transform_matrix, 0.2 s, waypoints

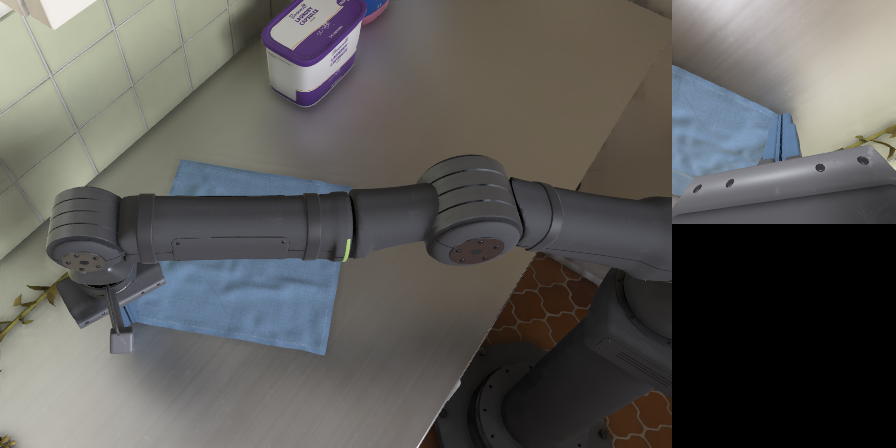R 634 534 23, 4 4 -100, 33 94 5, 1. Camera 258 660 812, 26 -44 -86, -82 -57 5
matrix: -0.943 0.330 0.036 0.634 0.331 0.943 0.038 0.534 -0.022 0.048 -0.999 0.023; gripper: 0.001

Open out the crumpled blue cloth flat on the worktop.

gripper: 0.024
